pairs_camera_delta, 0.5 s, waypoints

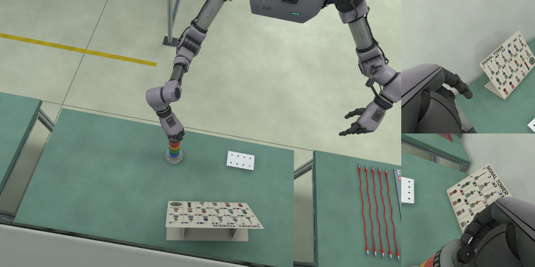R -116 -4 1234, -11 40 91, 67 71 -23, 28, tips 15 26 124, 22 68 125, 5 69 125, -11 40 66, -27 37 59. L 577 -31 1066, -32 27 91, 38 -84 39, 48, tips 15 -3 124, 24 -90 126, 5 -43 74, -11 -40 66, -27 -38 59. Base. Camera 1452, 10 -40 -91

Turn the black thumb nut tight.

R: position x=-1 y=+0 z=-2 rotation rx=+5.3 ry=-21.5 rz=-49.4 grip=-1 thumb thumb_x=+0 thumb_y=+0 thumb_z=+0 index index_x=+0 index_y=-1 index_z=+0 middle middle_x=+0 middle_y=+0 middle_z=+0 ring ring_x=+0 ring_y=+0 ring_z=+0 little little_x=+0 little_y=+0 little_z=+1 | L: position x=+0 y=+0 z=+0 grip=+1 thumb thumb_x=+0 thumb_y=+0 thumb_z=+0 index index_x=+0 index_y=+0 index_z=+0 middle middle_x=+0 middle_y=+0 middle_z=+0 ring ring_x=+0 ring_y=+0 ring_z=-1 little little_x=+0 little_y=+0 little_z=+0 | base forward=+0 left=+0 turn_left=+0.0
